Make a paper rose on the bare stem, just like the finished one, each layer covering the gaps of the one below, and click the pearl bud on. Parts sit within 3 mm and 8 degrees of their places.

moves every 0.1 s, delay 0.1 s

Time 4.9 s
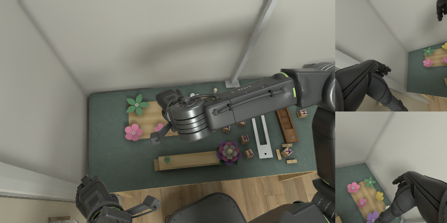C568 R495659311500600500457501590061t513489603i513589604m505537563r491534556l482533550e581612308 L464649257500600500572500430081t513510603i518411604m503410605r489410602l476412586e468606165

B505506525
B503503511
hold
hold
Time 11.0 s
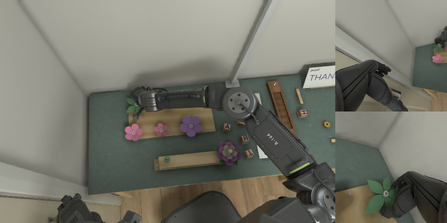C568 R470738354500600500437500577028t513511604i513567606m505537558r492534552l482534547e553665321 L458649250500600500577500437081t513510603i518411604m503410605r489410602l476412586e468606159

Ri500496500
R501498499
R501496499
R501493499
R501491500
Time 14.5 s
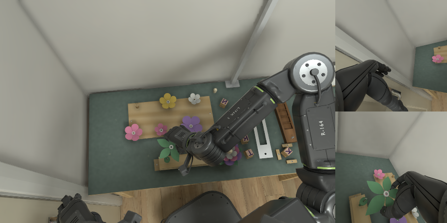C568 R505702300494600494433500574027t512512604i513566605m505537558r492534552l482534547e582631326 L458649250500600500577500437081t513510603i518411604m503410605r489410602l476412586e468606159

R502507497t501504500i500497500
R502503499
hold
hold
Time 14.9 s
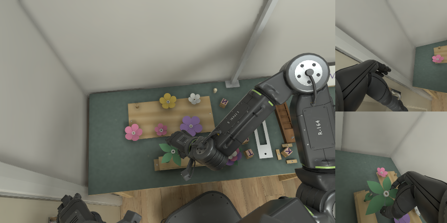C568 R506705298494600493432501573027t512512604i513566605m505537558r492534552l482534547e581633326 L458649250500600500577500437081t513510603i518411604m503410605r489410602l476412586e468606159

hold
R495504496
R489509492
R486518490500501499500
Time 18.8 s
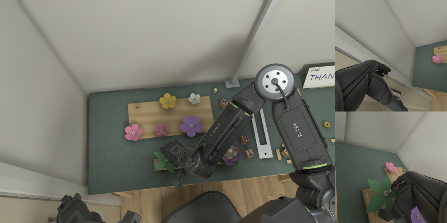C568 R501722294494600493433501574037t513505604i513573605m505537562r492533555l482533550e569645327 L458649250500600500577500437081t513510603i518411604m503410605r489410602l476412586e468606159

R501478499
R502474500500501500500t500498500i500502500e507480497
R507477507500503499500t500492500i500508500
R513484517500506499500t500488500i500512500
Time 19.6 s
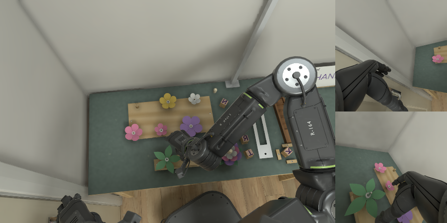C568 R507713302495600494441502580055t513493604i513585605m505537562r492533555l482533550e579637327 L458649250500600500577500437081t513510603i518411604m503410605r489410602l476412586e468606159

R534515550502516497500
R533519547502516497500e530511505
R528524541502514498500e521513504
R523527534502513498500
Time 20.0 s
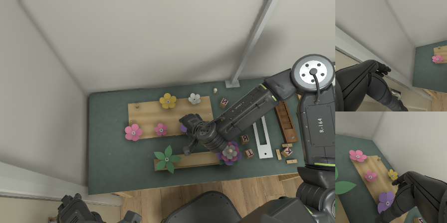C568 R518717320498600497456502590055t513493604i513585605m505537562r492533555l482533550e591640330 L458649250500600500577500437081t513510603i518411604m503410605r489410602l476412586e468606159

R516527525502511498500
R511525516502509498500
R506520508502506499500
R502514502
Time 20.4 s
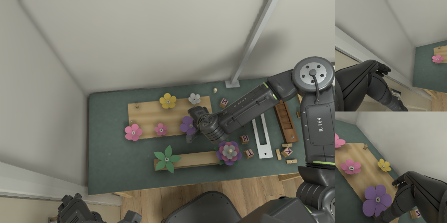C568 R524727330500600498469501595055t513493604i513585605m505537562r492533555l482533550e594645331 L458649250500600500577500437081t513510603i518411604m503410605r489410602l476412586e468606159

R500507500
hold
hold
R501500499500500500500
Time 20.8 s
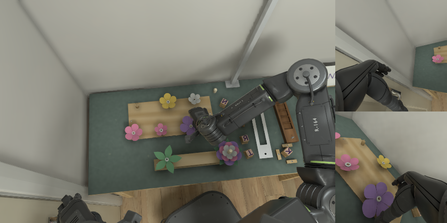C568 R525730331500600500472500596055t513493604i513585605m505537562r492533555l482533550e593648331 L458649250500600500577500437081t513510603i518411604m503410605r489410602l476412586e468606159

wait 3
R503504500
R505510501500501500500
R505514501e498507501
R503514500
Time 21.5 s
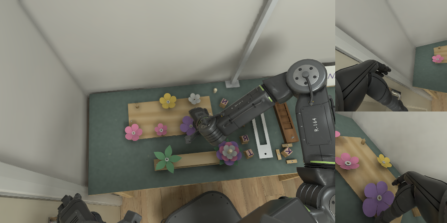C568 R525732331500600500472500596055t513493604i513585605m505537562r492533555l482533550e593649332 L458649250500600500577500437081t513510603i518411604m503410605r489410602l476412586e468606159

R501511499
R501508499
R501505499
hold
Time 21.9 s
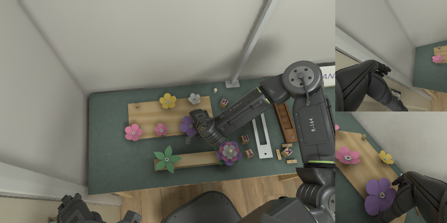C568 R526736331500600499473501596055t513493604i513585605m505537562r492533555l482533550e592651332 L458649250500600500577500437081t513510603i518411604m503410605r489410602l476412586e468606159

hold
Rt500504500i500497500
Rt500509500i500492500
Rt500508501i500492501
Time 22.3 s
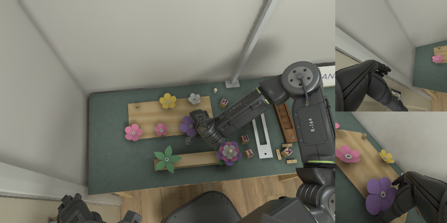C568 R526737331500600499473501596054t513494604i513584605m505537562r492533555l482533550e592652332 L458649250500600500577500437081t513510603i518411604m503410605r489410602l476412586e468606159

Ri500497501m500500499r500501499l500500499
Rt500504500i500497500m500500498r500500498
Rm500500497l500500498
Rr500500498
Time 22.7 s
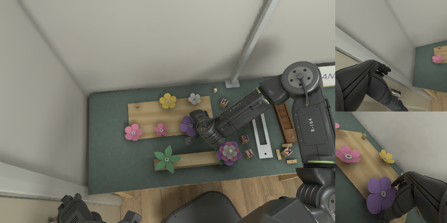C568 R526737331500600499473501596044t513501605i513578606m505537561r492534554l482533549e592652332 L458649250500600500577500437081t513510603i518411604m503410605r489410602l476412586e468606159

Rm500500498
hold
Rr500501499l500500499
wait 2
R501498500
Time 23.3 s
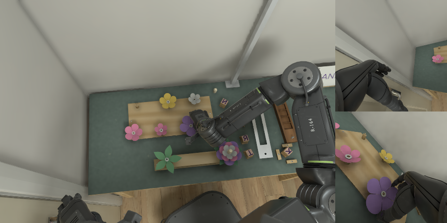C568 R526737331500600499473501596043t513501604i513577605m505537558r492534552l482533547e592652332 L458649250500600500577500437081t513510603i518411604m503410605r489410602l476412586e468606159

R501496500
R502493499
R502490499
R502486498
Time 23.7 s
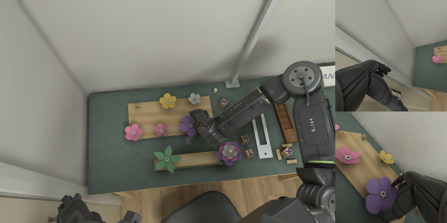C568 R526736331500600500473501596043t513501604i513577605m505537558r492534552l482533547e592651332 L458649250500600500577500437081t513510603i518411604m503410605r489410602l476412586e468606159

R501482498t500505500i500496500
R501481499
R501484499e503488498
R501489500
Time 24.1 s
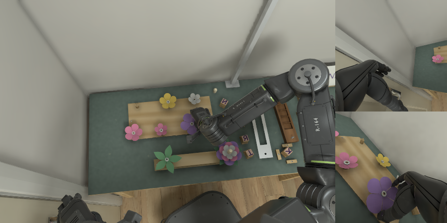C568 R526730330500600499473501596042t513502604i513577605m505537558r492534552l482533547e594648331 L458649250500600500577500437081t513510603i518411604m503410605r489410602l476412586e468606159

hold
hold
hold
hold
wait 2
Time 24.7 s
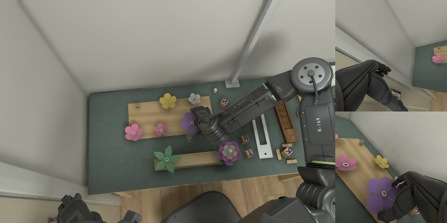C568 R526728331500600499473501596042t513502604i513577605m505537558r492534552l482533547e595646331 L458649250500600500577500437081t513510603i518411604m503410605r489410602l476412586e468606159

R500500500
hold
hold
R501500499
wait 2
R500492498
R498483495500501501500
R493472488500503501500e492480496
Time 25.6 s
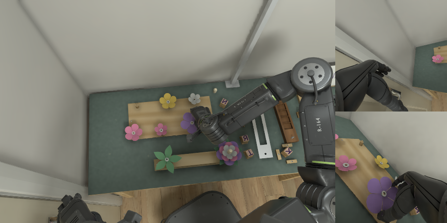C568 R526727330500600500473501596042t513502604i513577605m505537558r492534552l482533547e595646331 L458649250500600500577500437081t513510603i518411604m503410605r489410602l476412586e468606159

R487466480500504502500e479467491
R479464469500505502500e462454484
R474467460500505502500e450447475
R471473453500506501500e441447467
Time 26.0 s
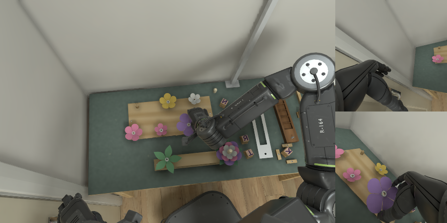C568 R521716323498600500478500597042t513502604i513577605m505537558r492535552l482533547e589636329 L458649250500600500577500437081t513510603i518411604m503410605r489410602l476412586e468606159

R470479451500506501500e439452460
R470485450499506502500e443468462
R471490451499505502500e449482466
R475496455499505502500e455488467
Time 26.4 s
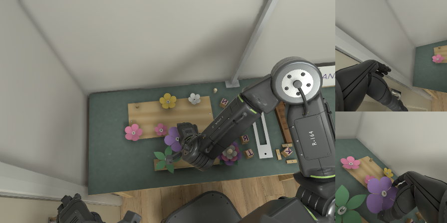C568 R510709307496600500485499599042t513502604i513577605m505537558r492535552l482533547e569620316 L457649249500600500577500437081t513510603i518411604m503410605r489410602l476412586e468606159

R480500462500504502500e461493470
R486506472e472504483
R492511482500502501500e482517499
R496512491e490522509
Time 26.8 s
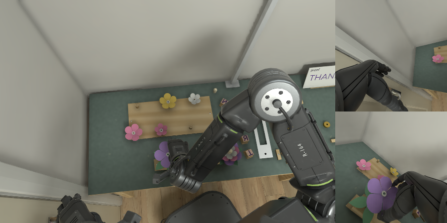C568 R503710294494600500489499599042t513502604i513577605m505537558r492535552l482533547e554617306 L457649249500600500577500437081t513510603i518411604m503410605r489410602l476412586e468606159

R499510497e495519510
hold
hold
hold
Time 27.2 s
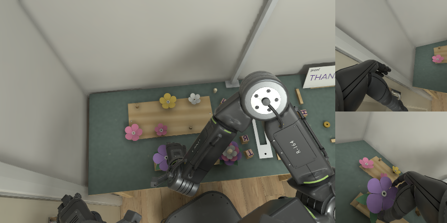C568 R502713293494600500490499600042t513502604i513577605m505537558r492535552l482533547e552624309 L458649250500600500577500437081t513510603i518411604m503410605r489410602l476412586e468606159

hold
R502500500
hold
hold
hold
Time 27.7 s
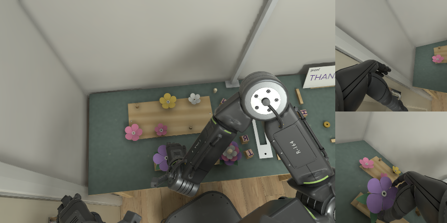C568 R502713293494600500490499599042t513502604i513577605m505537558r492535552l482533547e552624309 L458649250500600500577500437081t513510603i518411604m503410605r489410602l476412586e468606159

R502500500
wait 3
R502500500499500501500
R502501500499499501500
R502503500
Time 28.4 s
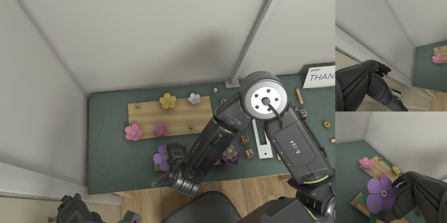C568 R502713293493600500490500599042t513502604i513577605m505537558r492535552l482533547e552624309 L458649250500600500577500437081t513510603i518411604m503410605r489410602l476412586e468606159

R501504500
R501505500
R501506500
R502509500
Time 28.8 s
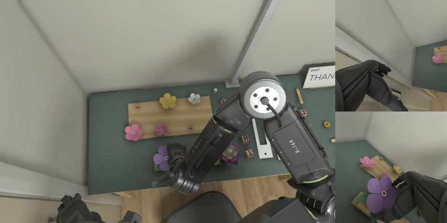C568 R502715293493600499489500599042t513502604i513577605m505537558r492535552l482533547e552625310 L458649250500600500577500437081t513510603i518411604m503410605r489410602l476412586e468606159

R502510500e497513505
R502510500t499504501i500496501
R501508500
hold
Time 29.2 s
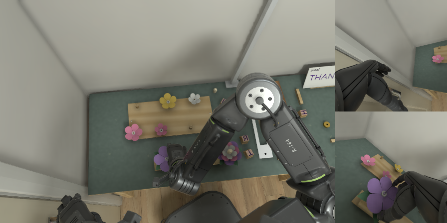C568 R502718293493600499489500599042t512502604i513577605m505537558r492535552l482533547e551628311 L458649250500600500577500437081t513510603i518411604m503410605r489410602l476412586e468606159

hold
hold
hold
hold
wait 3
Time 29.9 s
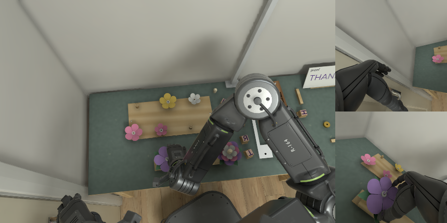C568 R502719293493600499489500599042t512502605i513577606m505537558r492535552l482533547e551630311 L458649250500600500577500437081t513510603i518411604m503410605r489410602l476412586e468606159

Rt500502500i500498500
Rt501500500i500499500
Rt500499500i500501500
Rt500498500i500502500
Rt500498500i500503500
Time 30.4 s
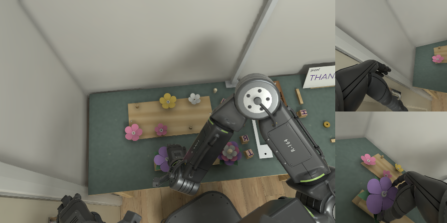C568 R502719293493600499489500599044t512501605i513578605m505537558r492535552l482533547e551630311 L458649250500600500577500437081t513510603i518411604m503410605r489410602l476412586e468606159

Rt500497500i500503500
Rt500497500i500504500m500500502r500500501l500500501
Rt500497500m500500503r500500502
Rm500500503r500499502l500500501
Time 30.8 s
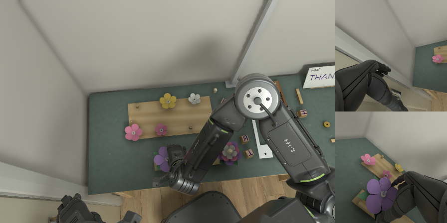C568 R502719293493600499489500599050t512497605i513583605m505537559r492534552l482533547e551630311 L458649250500600500577500437081t513510603i518411604m503410605r489410602l476412586e468606159

Rr500500502l500500501
Rt501499500m500500501l500500501
Rr500500501l500500501
Rm500500501l500500501
hold
Rl501500501
hold
R501495499
R501487499e504489497
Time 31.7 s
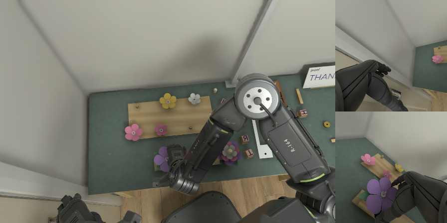C568 R502719293493600499489500599053t513495605i513583605m505537562r492534555l482533550e551630311 L458649250500600500577500437081t513510603i518411604m503410605r489410602l476412586e468606159

R499481501500499500500e505479492
R495479505500497500500e507476491
R486484513501493500500e507484495
R475491524501488499500e507496502
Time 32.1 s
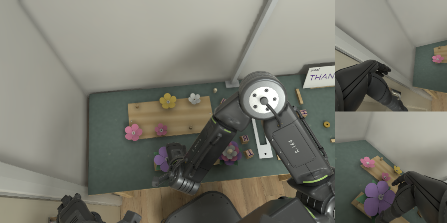C568 R501714294493600499488500599053t513495605i513583605m505537562r492534555l482533550e552624310 L458649250500600500577500437081t513510603i518411604m503410605r489410602l476412586e468606159

R464498534501483498500e506511512
R456504542501479498500e504521516
R451510544501477498500e502536522
R450515544502477499500e501550524
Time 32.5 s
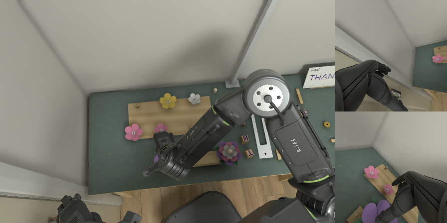C568 R490713304496600499471500596053t513495605i513583605m505537562r492534555l482533550e554626312 L458649250500600500577500437081t513510603i518411604m503410605r489410602l476412586e468606159

R453520540502477499500e501560524
R460525536502479500500e498558517
R471528530502481500500
R481529521502485500500
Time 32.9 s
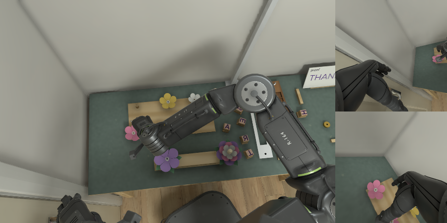C568 R474719318499600499446500584053t513495605i513583605m505537562r492534555l482533550e554643319 L457649250500600500577500437081t513510603i518411604m503410605r489410602l476412586e468606159

R489526512501489500500t500505500i500495500e498530503
R494521505501493501500e499523502
R498514502500496501500t500504500
Rt500508501i500493501m500500499
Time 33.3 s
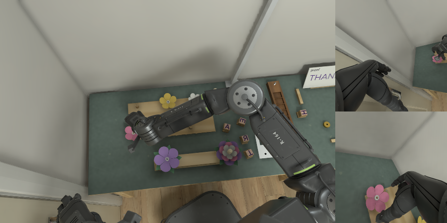C568 R468728324500600500434500575046t513499605i513579606m505537562r492534555l482533550e553654320 L458649250500600500577500437081t513510603i518411604m503410605r489410602l476412586e468606159

Rt500501500i500499500m499500500
Rt500507500i500493500m500500499
Rt500513500i500487500m500500497r500500497l500500498
Rt500497499i500504499m500500501r500500501l500500501
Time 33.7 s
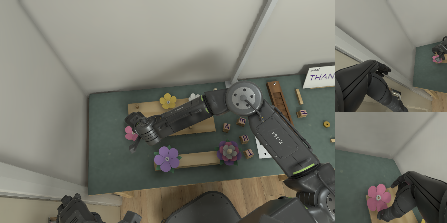C568 R468730324500600500433500574039t513504605i513575606m505537562r492534555l482533550e553655320 L458649250500600500577500437081t513510603i518411604m503410605r489410602l476412586e468606159

R501502500m500500501r500500501l500500501
R500507501i500510499m500500502
R499512501
R499514501
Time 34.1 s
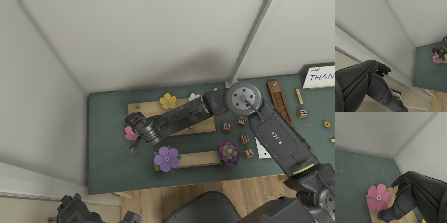C568 R468731324500600500433500574042t513502604i513577605m505537562r492534555l482533550e553656320 L458649250500600500577500437081t513510603i518411604m503410605r489410602l476412586e468606159

R500513501e498515500
R501510500500501500500e501516501 Le500501501
R502506499e502514501
hold
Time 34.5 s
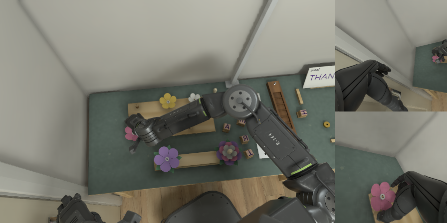C568 R467736324500600500433500574044t513501604i513578605m505537562r492534555l482533550e552660320 L458649250500600500577500437081t513510603i518411604m503410605r489410602l476412586e468606159

hold
hold
Rt500507500i500494500
hold
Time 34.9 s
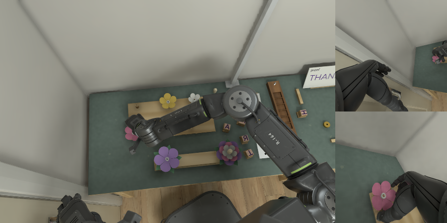C568 R467736324500600500434500575044t513501604i513578605m505537562r492534555l482533550e552662320 L458649250500600500577500437081t513510603i518411604m503410605r489410602l476412586e468606159

Ri500494500
Rt500505500i500495500
Rt500501500i500497500
Rt500503500i500497500m500500498r500500498l500500498
Rt500504500i500495500m500500497
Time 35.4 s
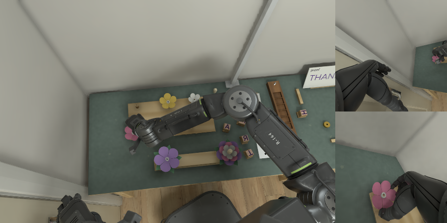C568 R467736324500600500434500575034t513507604i513571605m505537562r492534555l482533550e552662320 L458649250500600500577500437081t513510603i518411604m503410605r489410602l476412586e468606159

Rr500500498l500500498
Rt500505500m500500498r500500498l500500498
hold
Rm500500499
hold
R501499500
R501497500
R501495500
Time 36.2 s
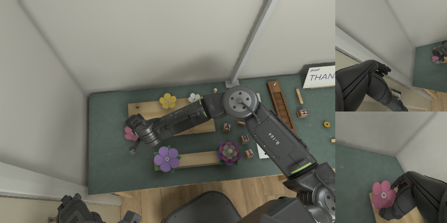C568 R467736324500600500434500575033t512507604i512570605m505537559r492534552l482533547e552662320 L458649250500600500577500437081t513510603i518411604m503410605r489410602l476412586e468606159

R501492500
R501489500
R501485500
R501482499
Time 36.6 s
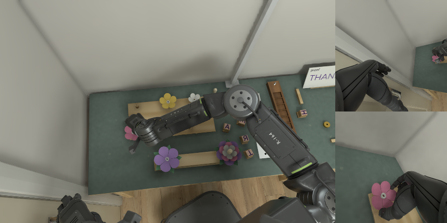C568 R467734324500600500434500575033t512507604i512570605m505537559r492534552l482533547e553661320 L458649250500600500577500437081t513510603i518411604m503410605r489410602l476412586e468606159

R501482498
R502486499
hold
hold
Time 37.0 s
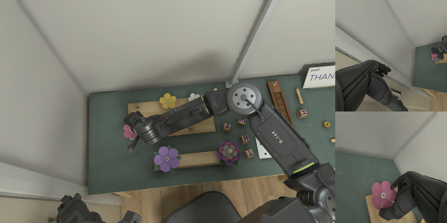C568 R467729324500600500434500575033t512507604i512570605m505537559r492534552l482533547e553658321 L458649250500600500577500437081t513510603i518411604m503410605r489410602l476412586e468606159

hold
R501499499
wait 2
R503492499
R505484498
